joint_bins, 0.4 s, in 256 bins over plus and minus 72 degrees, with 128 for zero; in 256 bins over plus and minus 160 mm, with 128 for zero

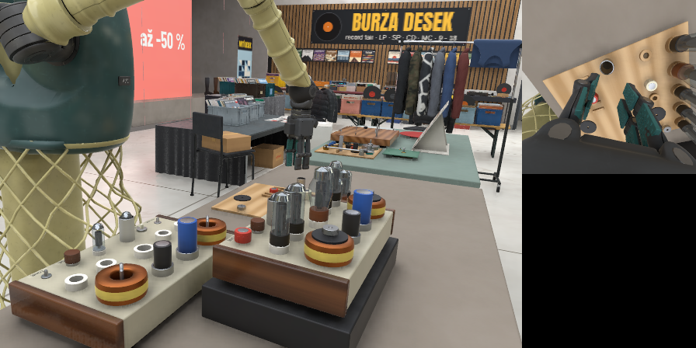R joints 118 -9 37 88 -45 -43 18, 718 171 116, -1 -1 -100, 69 -72 0, 43. Torso joints 722. Base. Camera 941 -1129 409, -25 94 -25, 96 27 4

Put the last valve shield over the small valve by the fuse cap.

122 124 128 120 128 127 125 98 129 128 128 128
